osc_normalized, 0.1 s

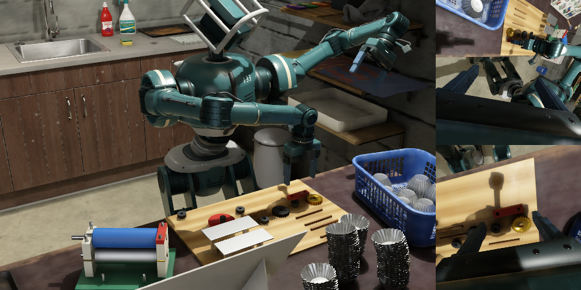R 337 141 81, 0 0 -100, -8 100 0, 89. L 264 420 346, 10 -61 -79, -2 -79 61, 110. Base. Camera 1522 -715 851, -82 39 -42, 43 90 0

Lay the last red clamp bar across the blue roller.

[0.001, 0.001, -0.042, 0.000, 0.000, 0.000, -0.63, 0.000, 0.000, 0.000, 0.000, 0.000, 0.000, -1.00, 0.000, 0.000, 0.000]
